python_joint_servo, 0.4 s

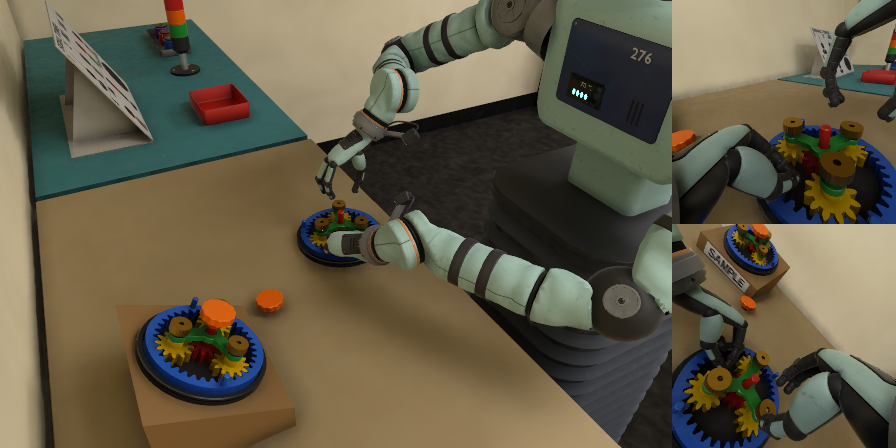R joints 22 60 -33 134 59 -101 95, 393 -246 89, 1 0 -100, 100 -8 1, 35, tips 12 16 104, 18 63 105, 3 64 105. L joints 46 9 -59 75 57 -39 60, 428 -175 15, -28 -62 -73, -90 43 -2, 0, tips 15 -36 103, 14 -43 103, 5 -37 60. Torso joints 331. Base. Camera 765 490 620, -35 -72 -60, -90 44 0
right.servo_j([0.376, 1.040, -0.576, 2.334, 1.024, -1.767, 1.657])
right.gripper.move(0.035)
right.move_thumb(0.012, 0.016, 0.104)
right.move_index(0.018, 0.063, 0.105)
right.move_middle(0.003, 0.064, 0.105)
left.servo_j([0.810, 0.159, -1.035, 1.311, 0.994, -0.686, 1.054])
left.gripper.move(0.000)
left.move_thumb(0.015, -0.036, 0.103)
left.move_index(0.014, -0.043, 0.103)
left.move_middle(0.005, -0.037, 0.060)
torso.move(0.331)
base.move(0.000, 0.000, 0.000)

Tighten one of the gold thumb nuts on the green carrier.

right.servo_j([0.357, 1.287, -0.567, 2.187, 1.324, -0.986, 0.498])
right.move_thumb(0.013, 0.016, 0.104)
right.move_index(0.019, 0.062, 0.105)
left.servo_j([0.809, 0.149, -1.047, 1.277, 1.011, -0.670, 1.034])
left.move_thumb(0.015, -0.048, 0.098)
left.move_index(0.016, -0.033, 0.098)
left.move_middle(0.006, -0.037, 0.057)
